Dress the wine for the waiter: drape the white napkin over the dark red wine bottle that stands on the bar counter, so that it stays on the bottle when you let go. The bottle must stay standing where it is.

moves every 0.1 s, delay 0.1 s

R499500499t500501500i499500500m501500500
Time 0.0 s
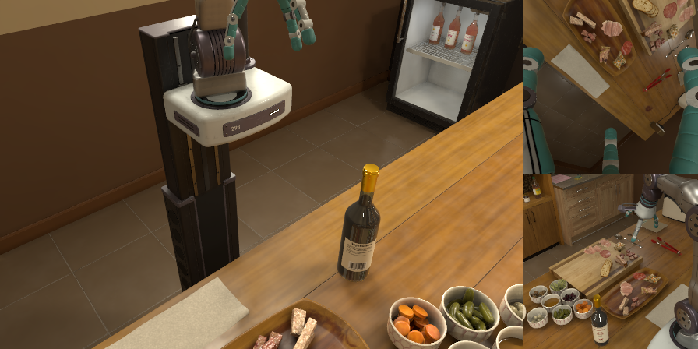C537 R507552394515590460455470416119t500431623i559534623m441534623e479512469

R495508497500502500500t500512500i490494500m510494500
R489520494500506499500
R482532490500509498500t500511499i491495499m509495499
R477540488500511498500t500507499i491495499m509495499
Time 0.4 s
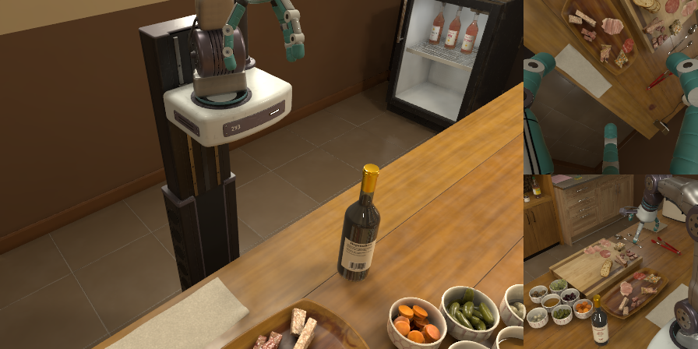C537 R502561391512590459447471420098t500444623i548528623m452528623e478512469

R474545486500512498500t500506500i490494500m510494500
R472547486499513498500t500505500i489494500m510494500
R471549486499513498500t500505500i490494500m510494500
R471549486499513498500t500506500i496498500m504498500
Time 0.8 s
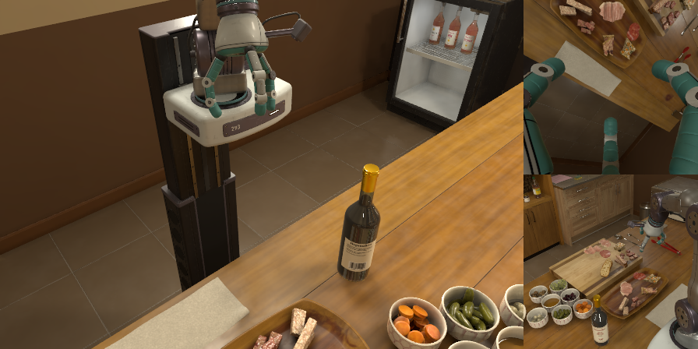C537 R493578387508590457434472430078t500450623i538522623m462522623e478512465

R471549486500512499500t500508500i496498500m504497500
R471549486500511499500t500509500
R472549487499511499500t500501500i494497499m506497499
R473550488499511499500t500510499i482489496m518489496
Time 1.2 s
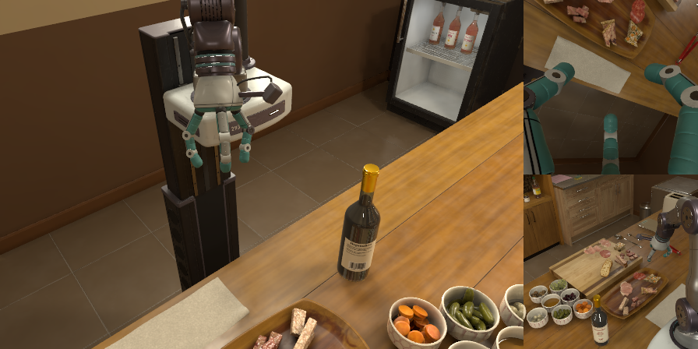C537 R483598381503590456423473441066t500459623i534520623m466520623e478515454

R474550488499510499500t500505500i494497500m506497500
R475551488499510499500t500502500i504502501m496502501
R476551489499509499500
R476552489499509499500
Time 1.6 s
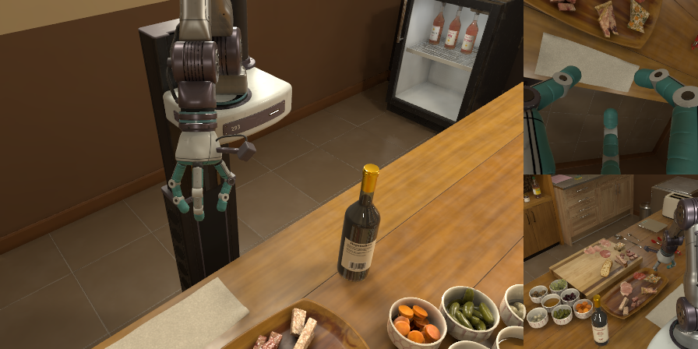C537 R474618376499589455416475453059t500462623i531518623m469518623e475522437

R477553490499508499500
R479553490499507499500
R480553491499507499500
R481554492499506499500
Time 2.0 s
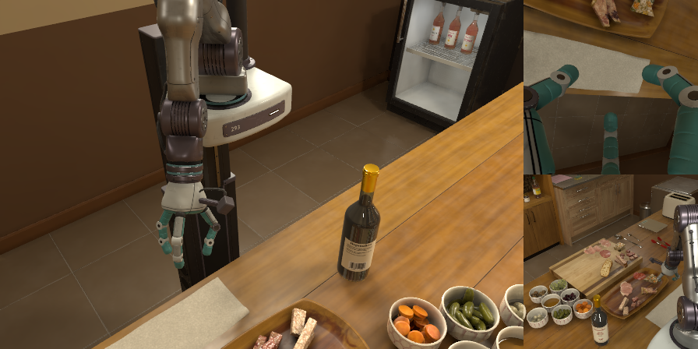C537 R465640372495589455411476462064t500461623i533519623m467519623e470536420

R483554492499506500500
R484554492499505500500
R485554493499505500500
R486554494499504500500
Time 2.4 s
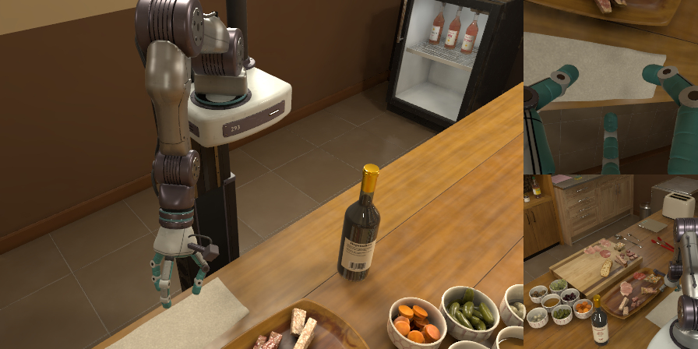C537 R459662369493589455408476469064t500461623i534519623m466519623e465556409

R488551495499504500500
R490546495499503500500
R492539496499503500500
R494531497
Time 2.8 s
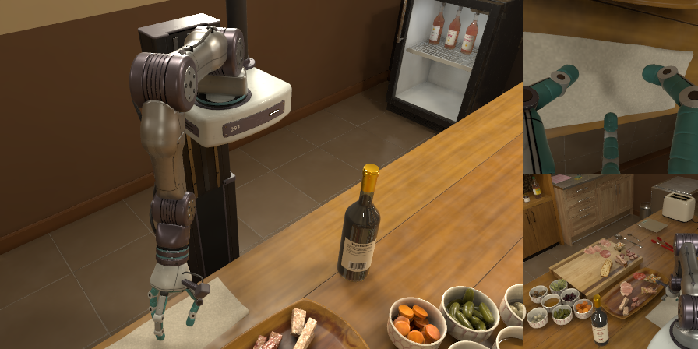C537 R455681367491588454406477473064t500461623i534519623m466519623e462574404

R497519499
R499508500
hold
hold
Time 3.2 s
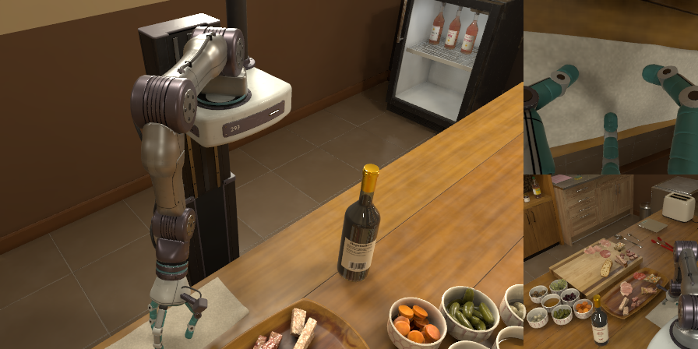C537 R454686366491588454406476474064t500461623i534519623m466519623e462579403

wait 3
R500501501
R500503502
R500503503500501500500
R500503504
R500503504
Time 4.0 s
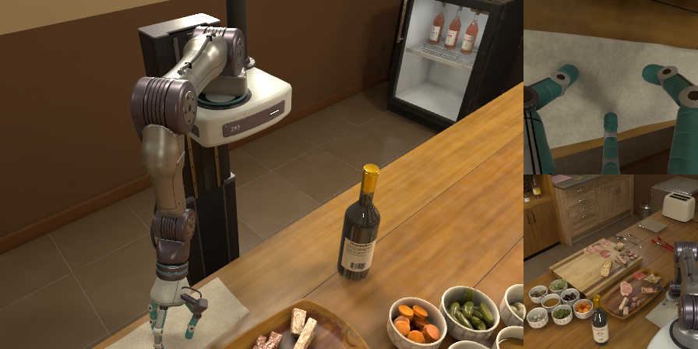C537 R454687367490588454406477475064t500461623i534519623m466519623e461580403

R500504503
R500504502
R500505501
R500505500
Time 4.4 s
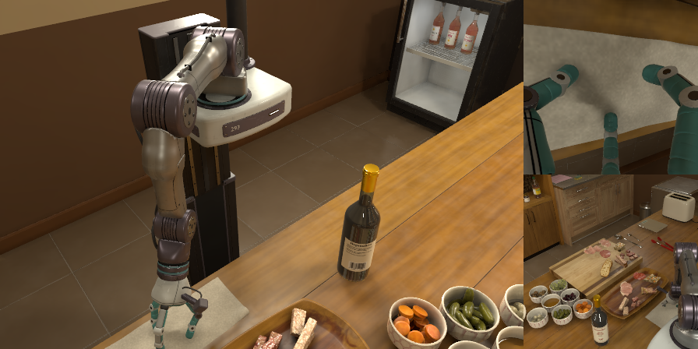C537 R454689368490588454406477475064t500461623i534519623m466519623e461582403

R500506500
R500500501
hold
hold
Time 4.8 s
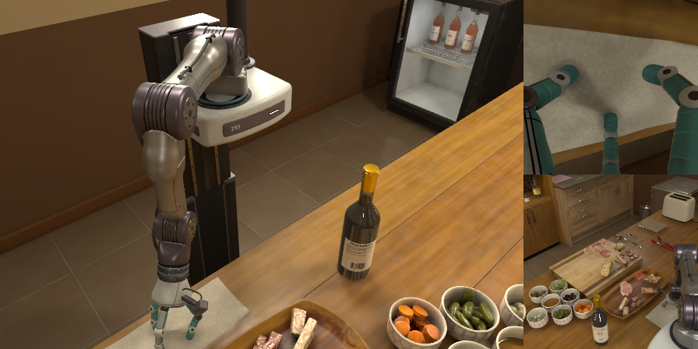C537 R454689368490588454406477475064t500461623i534519623m467519623e461583403

hold
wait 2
R500502500
R500503500
hold
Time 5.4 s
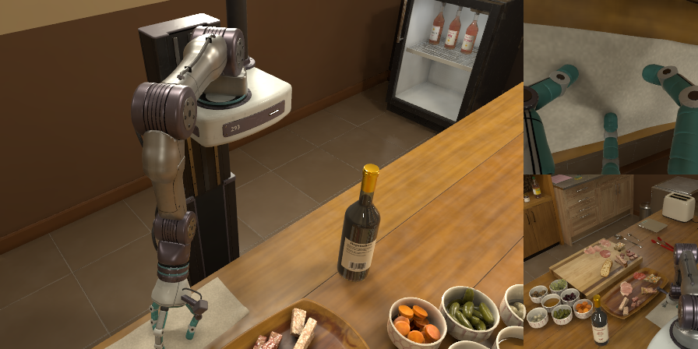C537 R454689368490588454406477475064t500461623i534519623m467519623e461583403

hold
R501504501t500505500i496497500m504498500
hold
R501504502
R500504502t500505501i496497500m504498501
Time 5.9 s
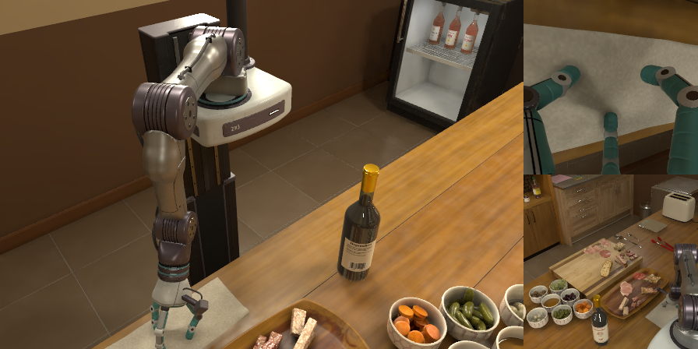C537 R454690368490588454406477475058t500464623i531518623m469518623e461583403

R500504502i495497500m504498501
R500505503t500504500m504498500
R500505503t500505500i495497500m504498500
R501505503t500505500i495497500m504497500
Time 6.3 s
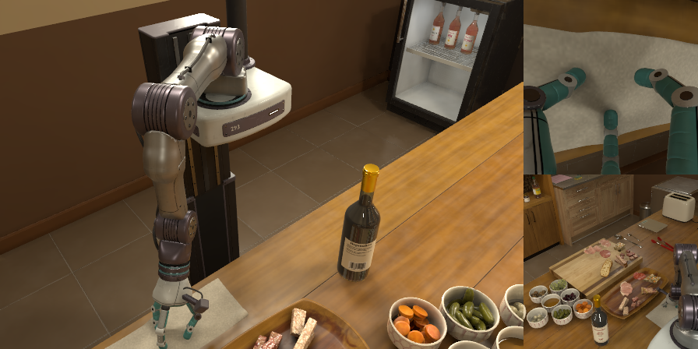C537 R454690369490588454406477475049t500469623i526515623m472516623e461583403

R501505502t500504501m504498501
R500505502t500504501i495497500m504498501
R499505502t500504501i495497500m503498501
R499505502t500505500i495497500m504498500
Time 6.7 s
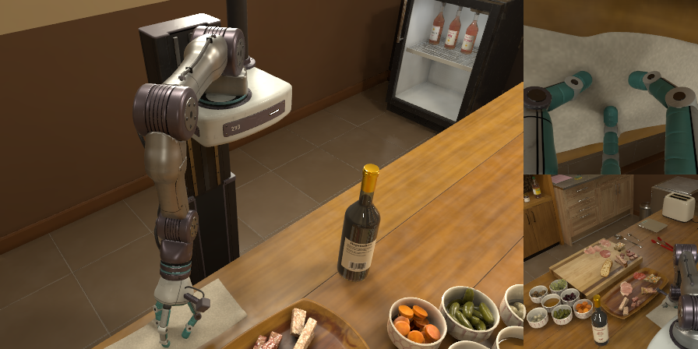C537 R455690370490588454406477475036t500475623i521512623m477513623e461583403

R499505502t500505500i495497500m504498500
R498505502t500505500i495497500m504498500
R498504502i495497500m503498501
R499504502t500503501i495497500m503499501
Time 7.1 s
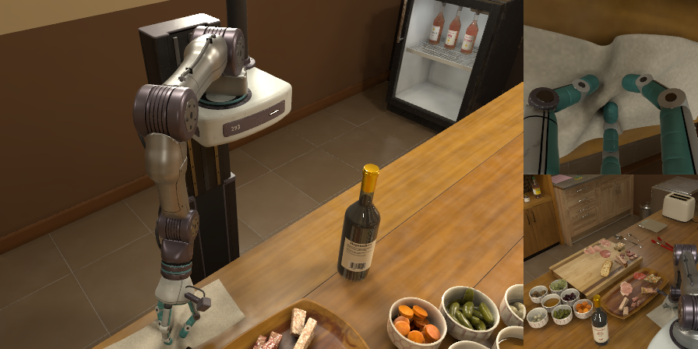C537 R455691371490588454406477475021t500483622i514508623m484509622e461584403

R500504502t500503501i495497500m502499501
R500504502t500503501i495497500m503498501
R499504502t500503501i495497500
R499503502t500503501i495497500m502499501
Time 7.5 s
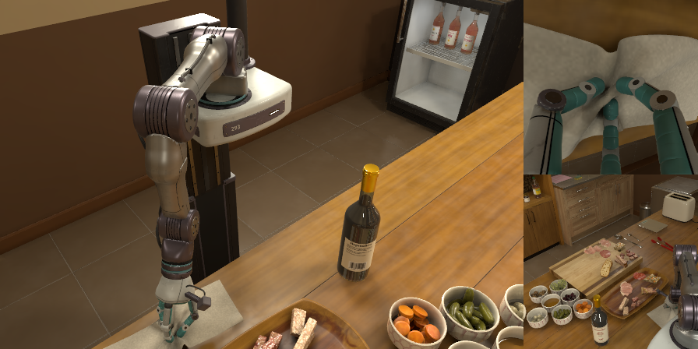C537 R455691371490588454406477475012t500488622i510506624m488507622e461584403

Rt500503501i495497499m503499501
Rt500503501i494497499m503499501
Rt500504501i494497499m503498501
Rt500504500i494496499m503498500
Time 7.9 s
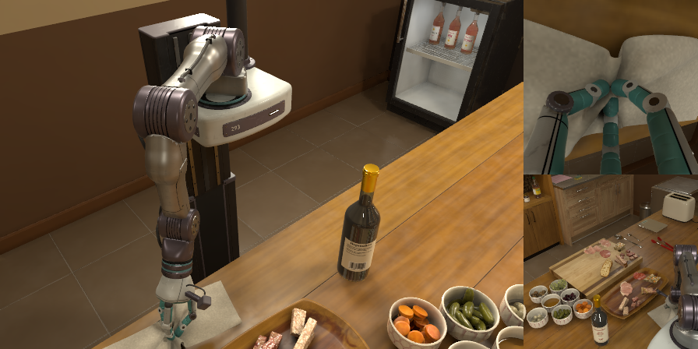C537 R455691372490588454406477475004t500492623i507504624m491505623e461584403

Rt500505500i492495501m504498500
Rt500503499m501499499
Rt500512494i482490487m514492492
Rt500521486i471483471m525486480
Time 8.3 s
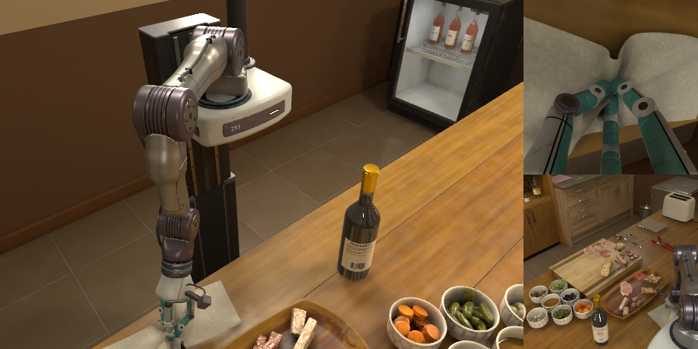C537 R455691372490588454406477475001t500494624i505503628m491505623e461584403

Rt500527479i466480458m532482470
Rt500526480i467481462
Rm531482471
Ri468481464
R500500500
R500491500m531482472
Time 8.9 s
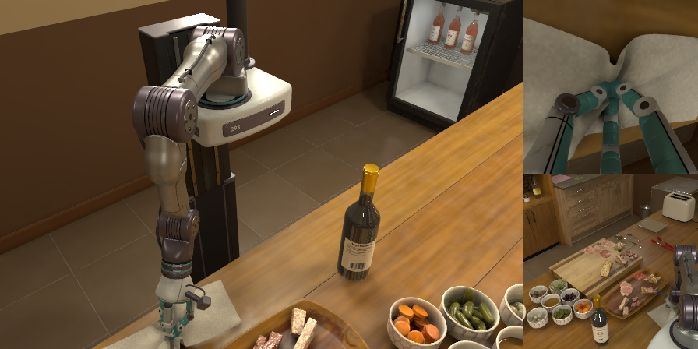C537 R455691372490588454406477475000t500496623i503502625m492505622e461584403

R500480500
R501468500t500521486i472484473m526485480
R503461501500499500500t500515491i479488482m519489488
R505454501t500514491i480488483
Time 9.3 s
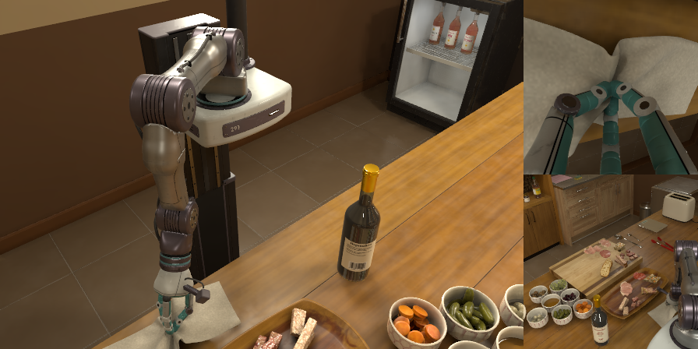C537 R455680372491588454406477474000t500495623i503502625m492505623e462573404

R506449501500499500500t500517489i477486479m522487485
R508447501500498500500t500519487i474485476m525486482
R511446502500497500500t500522485i471483472m527484478
R514446503501496500500t500524482i469482468m529483474
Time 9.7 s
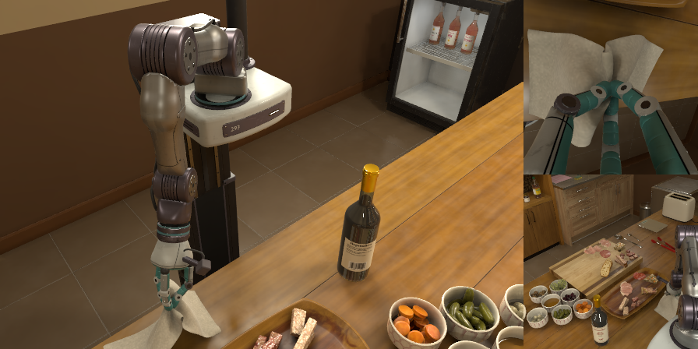C537 R458659372492588453407476472000t500495623i503502625m492505623e465552410

R516447505501496500500t500526480i467481464m531482471
R519448505500495500500
R521449505500494500500
R524450505500493500500
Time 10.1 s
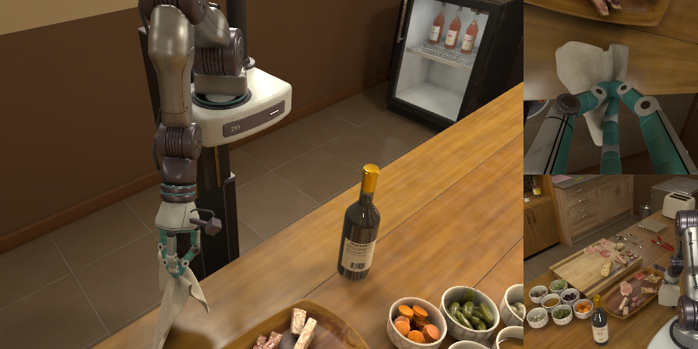C537 R464640374494588453409476467000t500495623i503502625m492505623e471534422

R527452505500493500500
R530454505500492500500
R533456505501491500500
R535457506501490500500
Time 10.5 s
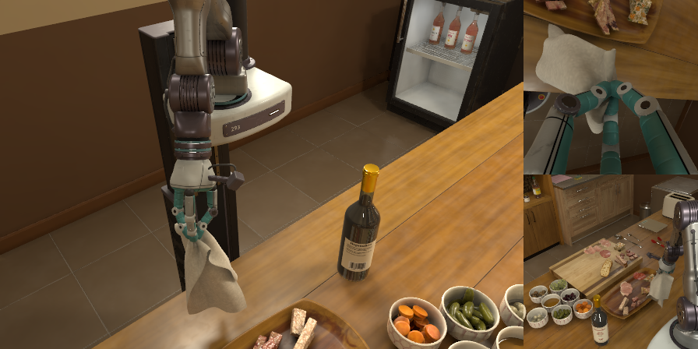C537 R475621376499588453413476457000t500495623i503502625m492505623e477522437

R537459507500489500500
R540462508500489500500
R542464508500488499500
R545467509500487500500
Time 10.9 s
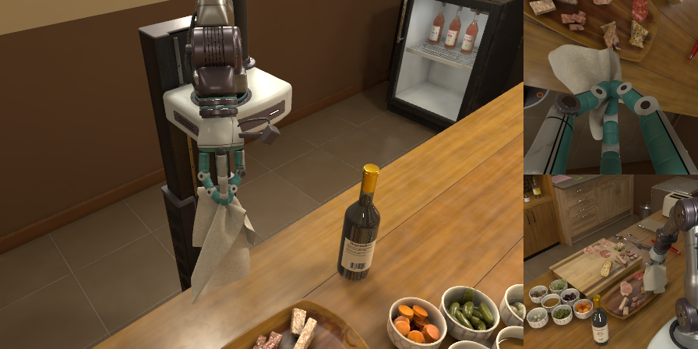C537 R490604380506588453420476445000t500495623i503502625m492505623e480516450

R547470510500486500500
R549472510500485500500
R550474510500485500500
R552477510500485499500
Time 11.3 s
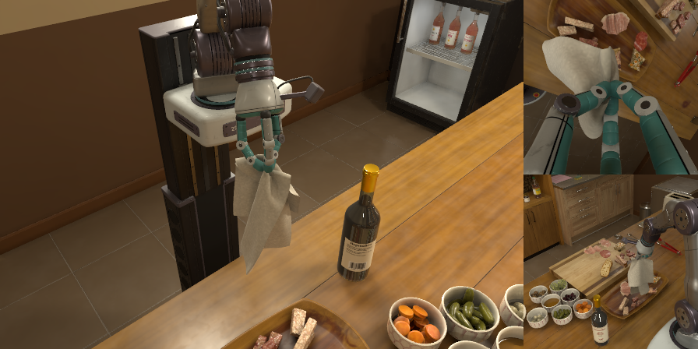C537 R510591385516588456434476428000t500495623i503502625m492505623e483514457

R554480511500485499500
R555483511500485499500
R556486511500485499500
R555489511500486499500
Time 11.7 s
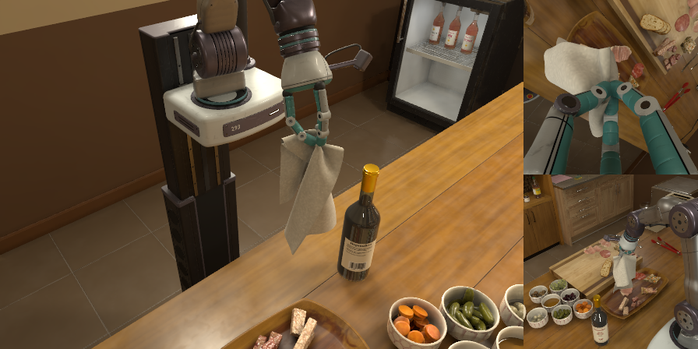C537 R528584389524588459448476418000t500495623i503502625m492505623e488514458

R554492511500486500500
R549495511500488499500
R543497510500490499500
R535498509500492499500
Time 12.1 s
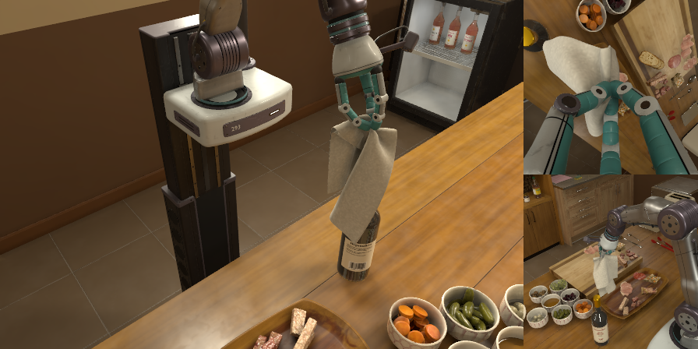C537 R549581393531588465464476410000t500495623i503502625m492505623e495517455

R526499507500494499500
R515499504
Rt500521485i472484473m526485479
Rt500515491i479488483m519489488
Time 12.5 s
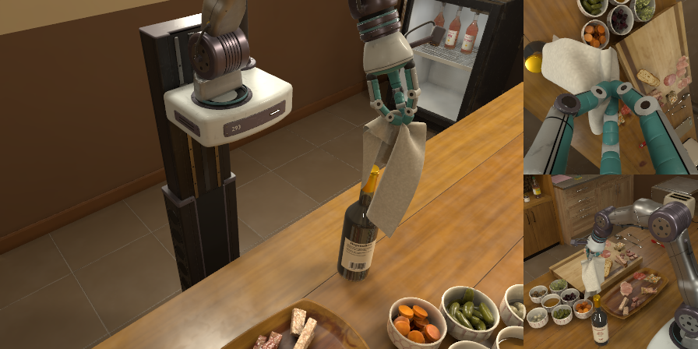C537 R557581395533588466469476408000t500495623i503502625m492505623e498518454

Rt500513492i481489485m517490489
hold
R499500500m517490489
R498500500
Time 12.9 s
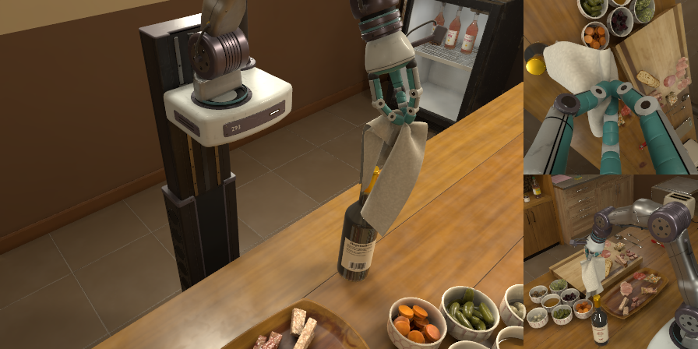C537 R557581395533588466469476408000t500495623i503502625m492505623e498518454

hold
hold
hold
hold
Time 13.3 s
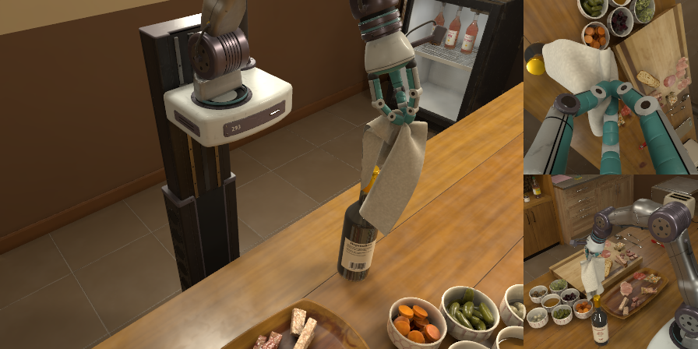C537 R557581395534588466469476408000t500495623i503502625m492505623e498518454

hold
hold
hold
hold
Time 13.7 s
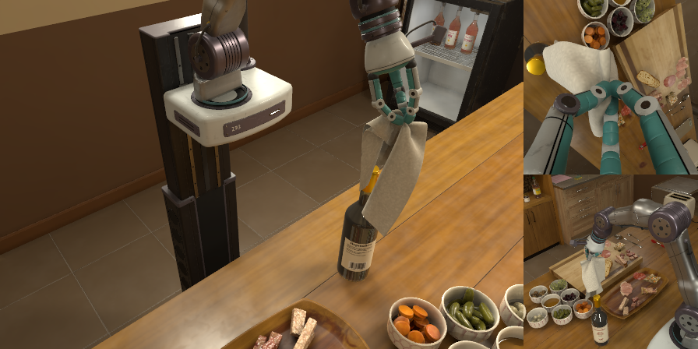C537 R557581395534588466469476408000t500495623i503502625m492505623e498518454

hold
hold
hold
hold
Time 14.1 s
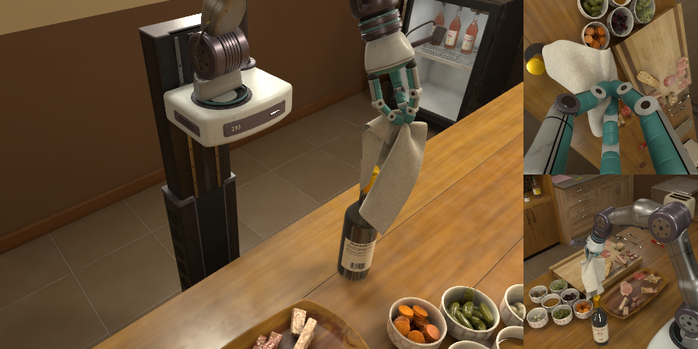C537 R557581395534588466469476408000t500495623i503502625m492505623e498518454

hold
hold
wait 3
R499499509501498501500
R500498519501496501500
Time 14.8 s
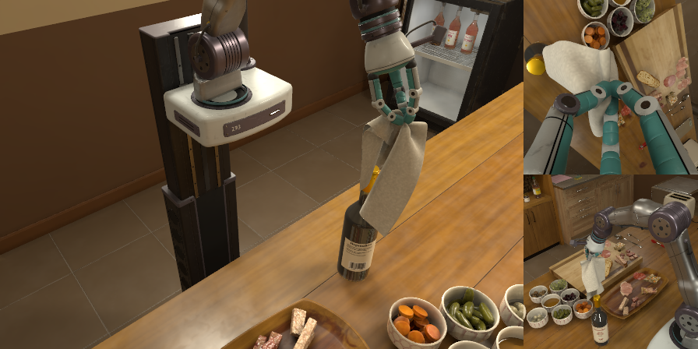C537 R557581398533588467471477407000t500495623i503502625m492505623e498518454

R499497528501494501500
R497497533501494501500
R495498533501494501500
R494500530501494500500t500516490i478487482m520488486
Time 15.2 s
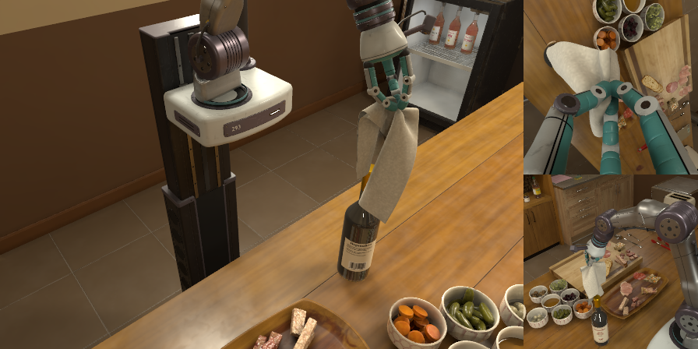C537 R556580409535589470478477405000t500495623i503502625m492505623e494515461

R494501526501495500500t500518488i475486478m523487483
R495503523501496500500t500517489i477487480m522487485
R496508517501496500500t500518488i475486478m523487483
R497514513t500513492i481489485m517490489
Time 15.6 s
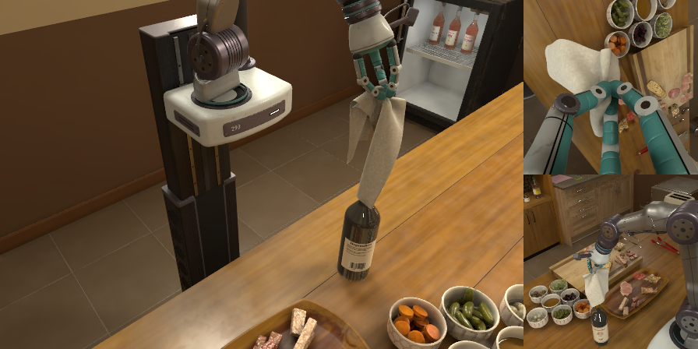C537 R554582418537589473484477404000t500495623i503502625m492505623e489513466

R498519507
R498523502500499500500
R498529498500500500500
R497533496
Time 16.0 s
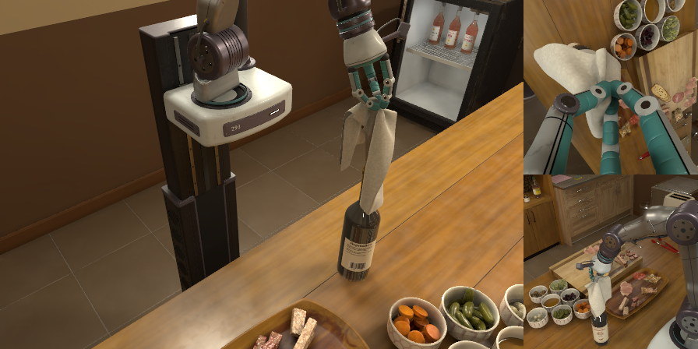C537 R554591420537589473485477404000t500495623i503502625m492505623e491514465

R497536493500502500500
R496537491500503500500t500516490i478487482m520488486
R495536490t500519488i475486478m523487483
R495534492500502500500t500521486i473484474m526485479
